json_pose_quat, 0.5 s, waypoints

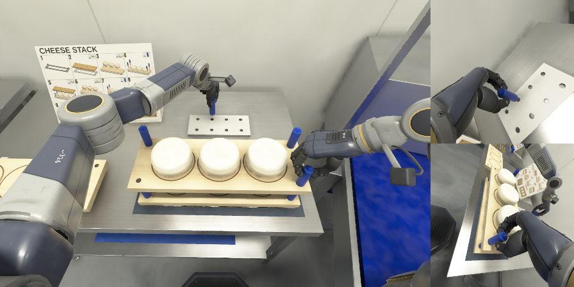R 368 -226 199, -2 2 -100, 38 92 1, 16, tips 14 31 124, 24 62 125, 6 62 125, -10 43 56, -22 42 51. L 732 12 108, 0 0 -100, -96 29 0, 17, tips 15 -31 124, 24 -63 125, 6 -62 126, -10 -41 58, -21 -40 52. Base. Head 0 52. Camera 110 -2 637, 62 0 -78, 0 -100 0
{"right": {"position": [0.368, -0.226, 0.199], "rotation": [0.010, -0.195, -0.981, -0.008], "gripper": 0.016, "thumb": [0.014, 0.031, 0.124], "index": [0.024, 0.062, 0.125], "middle": [0.006, 0.062, 0.125], "ring": [-0.010, 0.043, 0.056], "little": [-0.022, 0.042, 0.051]}, "left": {"position": [0.732, 0.012, 0.108], "rotation": [0.001, -0.595, 0.804, 0.002], "gripper": 0.017, "thumb": [0.015, -0.031, 0.124], "index": [0.024, -0.063, 0.125], "middle": [0.006, -0.062, 0.126], "ring": [-0.010, -0.041, 0.058], "little": [-0.021, -0.040, 0.052]}, "base": [0.000, 0.000, 0.000], "head": [-0.001, 0.900]}

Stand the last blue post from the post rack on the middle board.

{"right": {"gripper": 0.002, "thumb": [0.015, 0.034, 0.124], "index": [0.024, 0.061, 0.125], "middle": [0.006, 0.060, 0.125], "ring": [-0.011, 0.043, 0.056], "little": [-0.021, 0.041, 0.051]}, "left": {"position": [0.732, 0.012, 0.114], "rotation": [0.000, -0.595, 0.804, 0.002], "gripper": 0.002, "thumb": [0.016, -0.046, 0.120], "index": [0.023, -0.058, 0.123], "middle": [0.006, -0.053, 0.122], "ring": [-0.011, -0.042, 0.056], "little": [-0.021, -0.042, 0.051]}, "head": [0.002, 0.900]}
